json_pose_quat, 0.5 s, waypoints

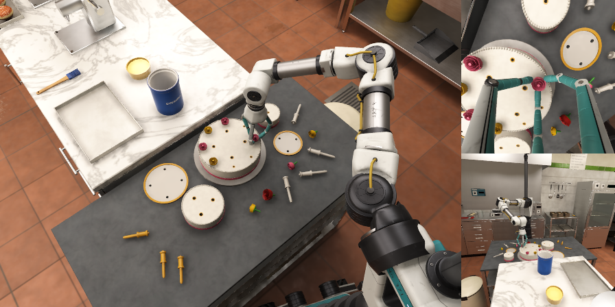R 130 -695 95, 0 0 -100, -44 90 0, 27, tips 0 -19 197, 19 10 198, -17 9 198. Base. Camera 398 22 1258, -12 -50 -86, -96 28 -3
{"arm": {"position": [0.130, -0.695, 0.095], "rotation": [0.001, -0.227, 0.974, -0.002], "gripper": 0.027, "thumb": [0.000, -0.019, 0.197], "index": [0.019, 0.010, 0.198], "middle": [-0.017, 0.009, 0.198]}, "base": [0.000, 0.000, 0.000]}

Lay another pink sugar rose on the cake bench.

{"arm": {"position": [0.130, -0.693, 0.129], "gripper": 0.012, "thumb": [0.000, -0.018, 0.197], "index": [0.011, 0.006, 0.196], "middle": [-0.011, 0.007, 0.196]}}
